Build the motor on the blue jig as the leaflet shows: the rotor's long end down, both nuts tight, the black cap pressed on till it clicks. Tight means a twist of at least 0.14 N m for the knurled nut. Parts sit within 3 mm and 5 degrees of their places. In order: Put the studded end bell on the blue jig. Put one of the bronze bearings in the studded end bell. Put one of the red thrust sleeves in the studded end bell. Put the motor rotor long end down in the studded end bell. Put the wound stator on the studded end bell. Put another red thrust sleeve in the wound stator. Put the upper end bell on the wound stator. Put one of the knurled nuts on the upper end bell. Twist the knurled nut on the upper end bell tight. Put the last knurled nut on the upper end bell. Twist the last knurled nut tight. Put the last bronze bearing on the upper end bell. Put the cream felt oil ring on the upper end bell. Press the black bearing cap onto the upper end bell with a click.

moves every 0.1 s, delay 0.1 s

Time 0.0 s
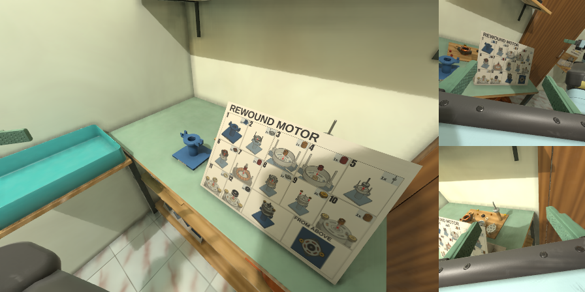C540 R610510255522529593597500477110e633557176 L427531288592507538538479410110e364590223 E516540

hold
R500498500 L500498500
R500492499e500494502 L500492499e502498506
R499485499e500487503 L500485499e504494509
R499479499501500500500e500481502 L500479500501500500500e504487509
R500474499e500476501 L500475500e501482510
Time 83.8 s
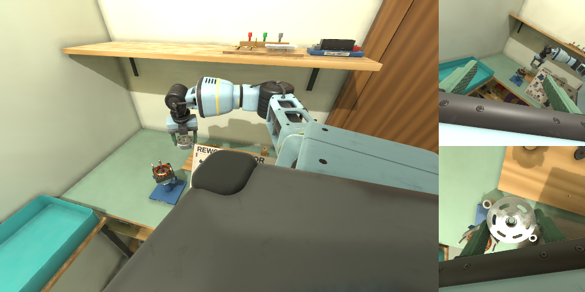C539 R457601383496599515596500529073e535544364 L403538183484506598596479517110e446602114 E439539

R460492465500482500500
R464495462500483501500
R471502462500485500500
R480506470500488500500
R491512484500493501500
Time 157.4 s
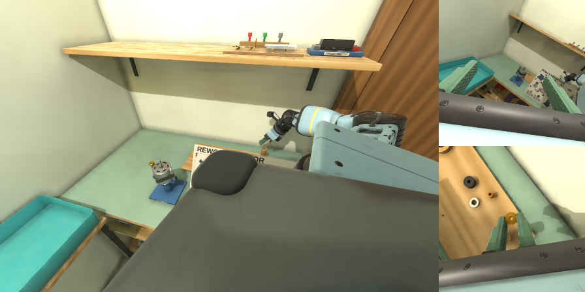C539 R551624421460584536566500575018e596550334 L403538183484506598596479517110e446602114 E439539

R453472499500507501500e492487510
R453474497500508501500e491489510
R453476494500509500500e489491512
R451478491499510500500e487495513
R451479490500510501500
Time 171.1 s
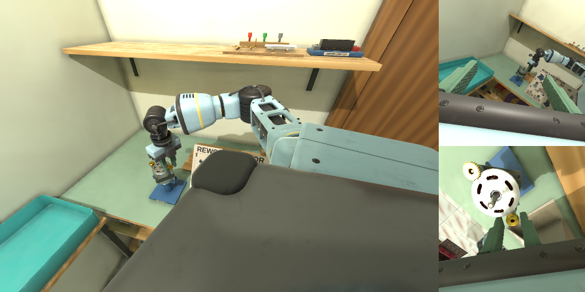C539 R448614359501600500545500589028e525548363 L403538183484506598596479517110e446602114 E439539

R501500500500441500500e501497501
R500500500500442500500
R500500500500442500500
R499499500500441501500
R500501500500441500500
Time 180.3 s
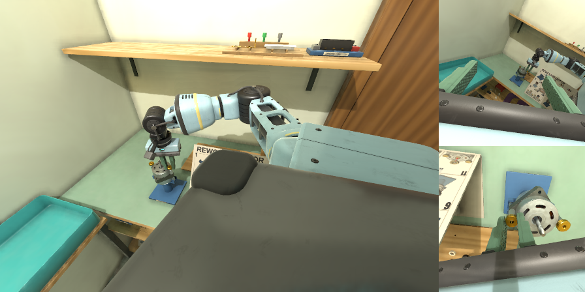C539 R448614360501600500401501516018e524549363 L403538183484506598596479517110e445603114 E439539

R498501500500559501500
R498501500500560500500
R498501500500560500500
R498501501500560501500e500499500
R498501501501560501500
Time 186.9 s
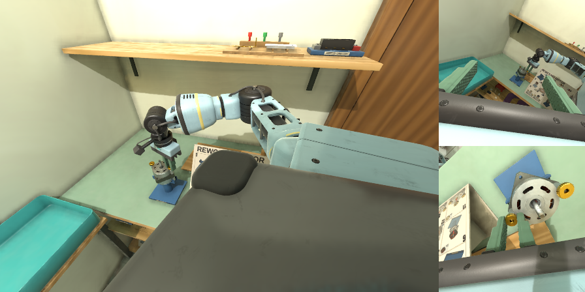C539 R449614360501600501432500574018e525548363 L403538183484506598596479517110e446602114 E439539

R497501498500559501500
R497501499500559501500
R497501499500559501500
R497501499500559501500e499499500
R497501500500559501500
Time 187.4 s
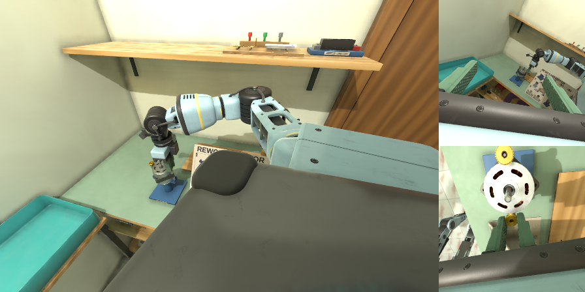C539 R449614360501600500535500594018e525548363 L403538183484506598596479517110e446602114 E439539

R497501500500559501500
R497500501501560500500
R498500501501559500500e499499499
R498500501501559501500
R498500501500560501500
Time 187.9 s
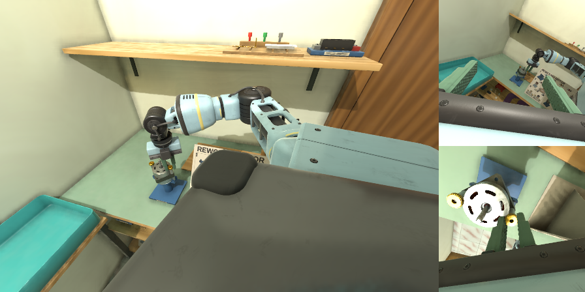C539 R448615360500600500599500511018e524549363 L403538183484506598596479517110e445603114 E439539

R499501501500559500500
R499500501500559500500e499499500
R499501501500560500500
R500501501500559500500
R500501501500542500500
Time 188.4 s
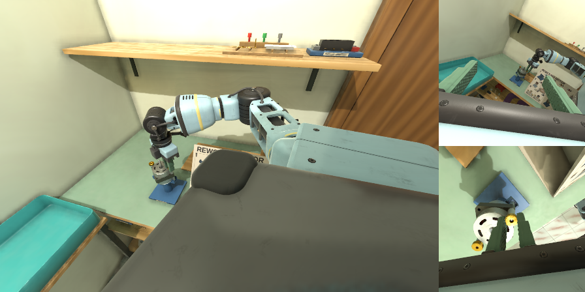C539 R448615360500600500555500417018e524550364 L402539183484506598596479517110e446603115 E439539

R500501500500518500500
R500501500500504500500
hold
R501501500500499500514
R501500500500482500510
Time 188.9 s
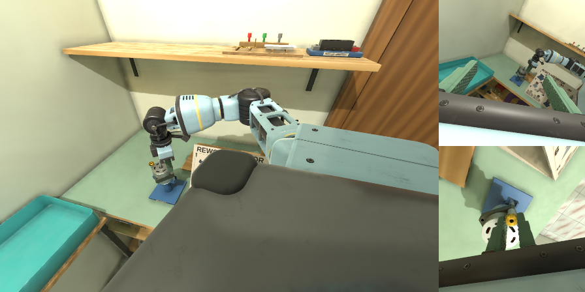C539 R448615360500600500541500409019e524550363 L402539183484506598596479517110e446603115 E439539

R501500500500459500500e499497501
R500500500500445500500
R500500500500441500500
R499498500500441500500
R500500500500441500500
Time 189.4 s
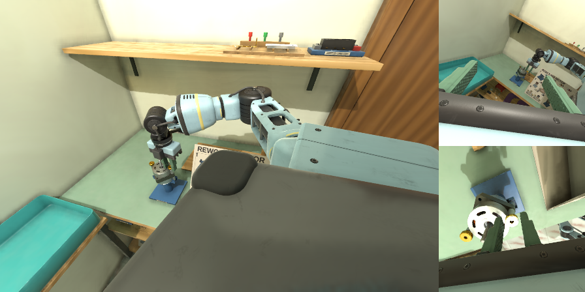C539 R449614360500600500598500479028e525549363 L403538183484506598596479517110e446602114 E439539

R500500500500440500500e500497500
R500500501500440501500
R500500500500441501500
R500501500500441500500
R500500500500441500500e499498500
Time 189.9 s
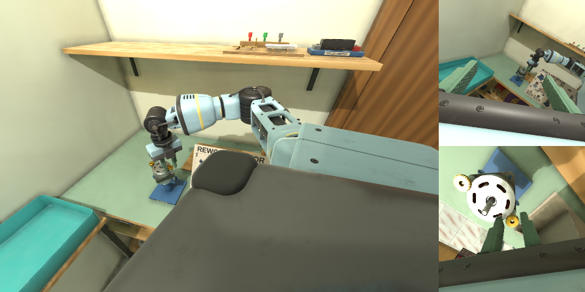C539 R448615360500600500562500578028e525549363 L403538183484506598596479517110e446602114 E439539

R500500500500441500500
R500499500500441500500
R500500500500441500500
R500500501500441500500e500498500
R500500500500441500500
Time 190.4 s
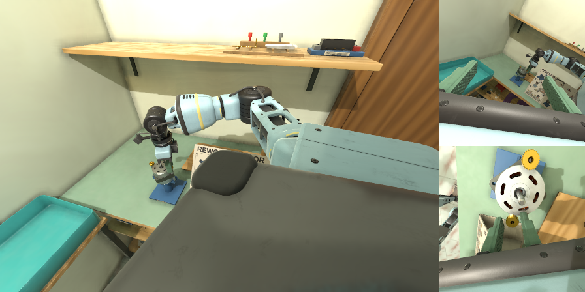C539 R449615360500600500459500591028e525548363 L403538183484506598596479517110e446602114 E439539

R499500500500441500500
R500501500500440500500
R500500500500441500500e500498500
R500500500500441500500
R500500500500441500500
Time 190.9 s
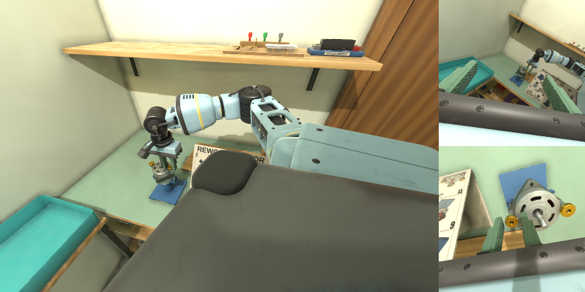C539 R448615360500600501400500505028e525548363 L403538183484506598596479517110e446602114 E439539

R500501500500441499500
R500500500500441500500e499498500
R500499500500440500500
R500499500500440500500
R500500500500441499500
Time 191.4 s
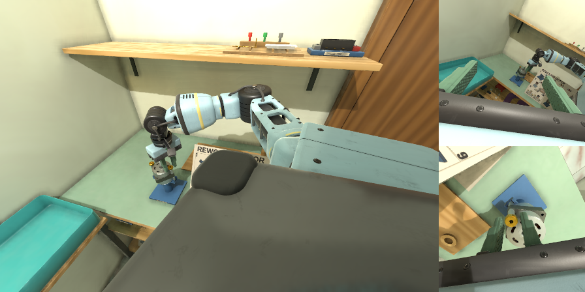C539 R449614360500600500451500413028e525548363 L403538183484506598596479517110e446602114 E439539

R500501500500459500500
R500500500500482500500
hold
hold
R500500500500525500481e499497500
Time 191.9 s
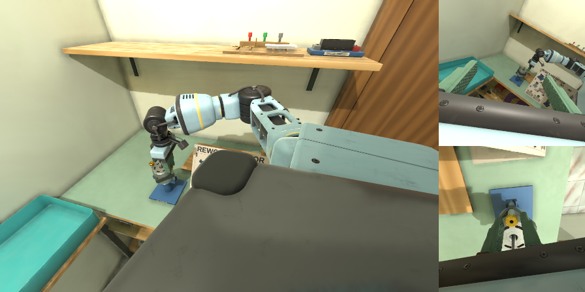C539 R449615360500600500486500401028e525548363 L403538183484506598596479517110e446602114 E439539

R500501499500549500500
R500501499500559500500
R500500499500559500500
R499500499500559500500
R499501499500559500500e499498500
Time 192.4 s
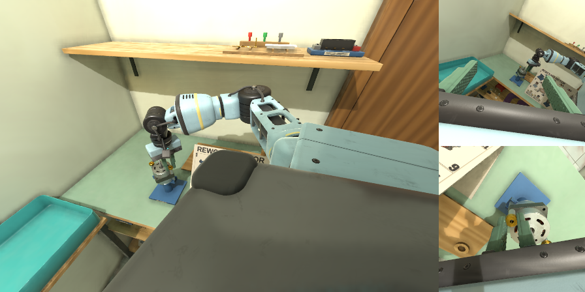C539 R449615360500600501409501459018e524549363 L403538183484506598596479517110e446602114 E439539

R498501499500559500500
R498501499500560501500
R498501499500559501500
R497501499500559501500
R497501499500559501500e499499500
